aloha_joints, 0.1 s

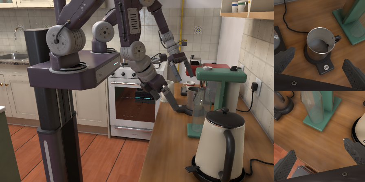R joints 7 34 138 121 30 11, 426 -118 204, 42 38 -82, 67 -74 0, 110. L joints 31 47 105 72 34 49, 508 295 193, 47 -34 -82, -59 -81 0, 110. Torso joints 880. Camera 474 -910 535, -19 92 -34, 98 20 0
[0.540, 0.828, 1.839, 1.258, 0.588, 0.851, 1.00, 0.120, 0.600, 2.408, 2.119, 0.529, 0.201, 1.00, 0.880]

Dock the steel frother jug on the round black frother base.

done
